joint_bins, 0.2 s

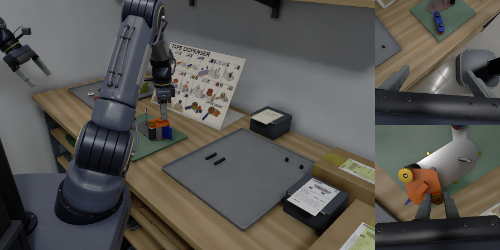R joints -6 37 -18 87 -11 55 -104, 519 -286 87, 0 0 -100, 98 21 0, 24. L joints 17 34 22 73 3 76 -91, 538 172 225, -2 -57 -82, -100 4 0, 110. Torso joints 480. Base. Camera -522 -411 607, 88 3 -47, 3 -100 0

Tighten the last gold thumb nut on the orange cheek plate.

123 129 120 128 134 127 158 27 128 128 128 128 128 128 128 255 128 128 128 128
